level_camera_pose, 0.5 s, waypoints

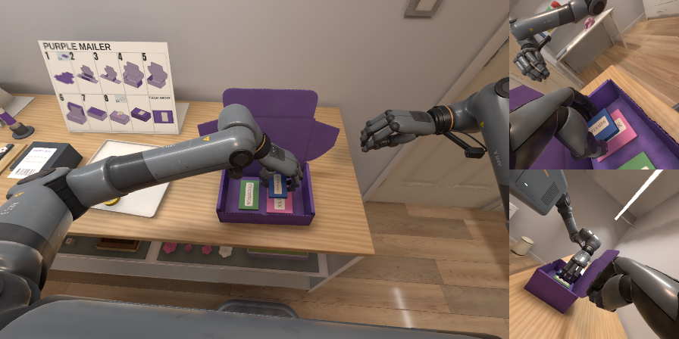R 290 411 373, -57 82 3, -82 -57 4, 0, tips 15 48 122, 24 53 125, 6 53 125, -13 52 121. L 65 499 316, 0 100 3, -100 -1 5, 45, tips 17 -14 124, 26 -75 125, 6 -75 125, -15 -75 121. Base. Camera 1404, 0 81 59, 100 0 0
R573603343443582503418443504000t500500500i500500500m500500500r500500500 L516625329500600503400499505045t500500500i500500500m500500500r500500500 B500500500

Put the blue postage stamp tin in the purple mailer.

R572603343t503512495i499488495m500494497 L518636329500600503400500505030t501484498i499507499m500506499r500502499
